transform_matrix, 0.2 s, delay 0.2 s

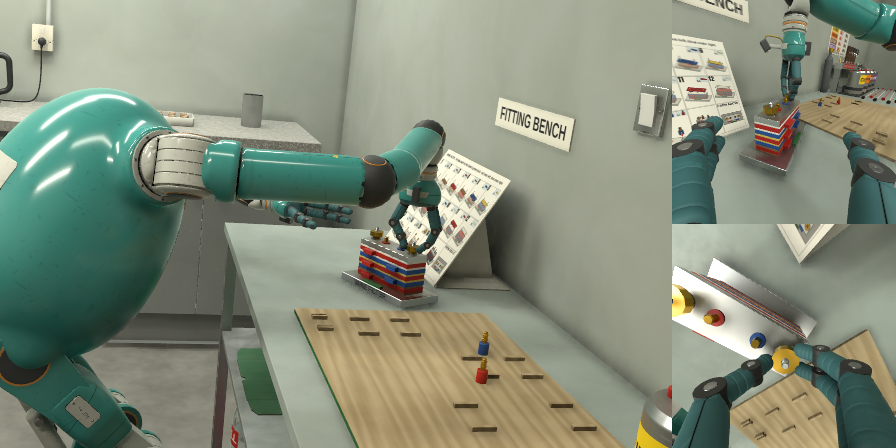R 637 -205 128, 0 0 -100, 61 -79 0, 21, tips 0 -20 145, 12 19 146, -12 18 146. L 555 10 129, 42 -90 -9, -91 -42 0, 126, tips 0 75 145, 12 -74 147, -12 -74 147. Base. Camera -486 -1551 583, 55 80 -24, 84 -54 11
right matrix: 0.792 0.610 -0.001 0.637 0.610 -0.792 0.001 -0.205 0.000 -0.002 -1.000 0.128; gripper: 0.021; thumb: 0.000 -0.020 0.145; index: 0.012 0.019 0.146; middle: -0.012 0.018 0.146
left matrix: 0.035 -0.907 0.420 0.555 -0.083 -0.421 -0.903 0.010 0.996 -0.003 -0.090 0.129; gripper: 0.126; thumb: 0.000 0.075 0.145; index: 0.012 -0.074 0.147; middle: -0.012 -0.074 0.147
base: 0.000 0.000 0.000

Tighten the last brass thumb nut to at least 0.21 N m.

right matrix: 0.857 0.516 -0.001 0.637 0.516 -0.857 0.002 -0.206 0.000 -0.002 -1.000 0.128; gripper: 0.024; thumb: 0.000 -0.022 0.145; index: 0.012 0.021 0.146; middle: -0.012 0.021 0.146
left matrix: 0.036 -0.907 0.420 0.556 -0.082 -0.421 -0.903 0.010 0.996 -0.002 -0.090 0.129
